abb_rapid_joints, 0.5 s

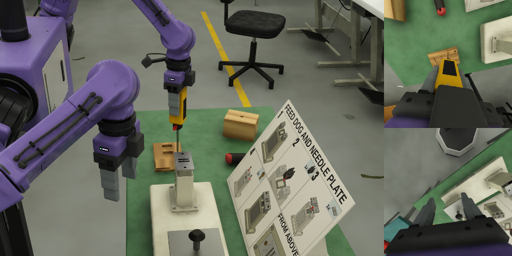R joints 151 94 55 137 51 142 -167, 319 -328 272, 0 0 -100, 36 93 0, 62. L joints 161 -9 17 116 18 -51 9, 430 119 195, 0 0 -100, -35 -94 0, 46. Torso joints 729. Base. Camera 424 -1017 812, 4 85 -52, 100 -3 2
T_ROB_R: MoveAbsJ [150.5,94.2,55.1,136.9,51.2,142.3,-167.4], vmax, fine, tool0;
T_ROB_R: g_MoveTo 62.2;
T_ROB_L: MoveAbsJ [161.5,-9.1,17.0,115.9,17.8,-50.9,8.9], vmax, fine, tool0;
T_ROB_L: g_MoveTo 46.3;
Set_torso [728.6];
Set_base [0.0,0.0,0.0];

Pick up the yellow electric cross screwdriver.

T_ROB_R: MoveAbsJ [150.5,94.3,55.1,137.0,51.1,142.4,-167.4], vmax, fine, tool0;
T_ROB_L: MoveAbsJ [161.2,-9.3,17.2,116.2,17.7,-50.2,8.8], vmax, fine, tool0;
T_ROB_L: g_MoveTo 36.6;
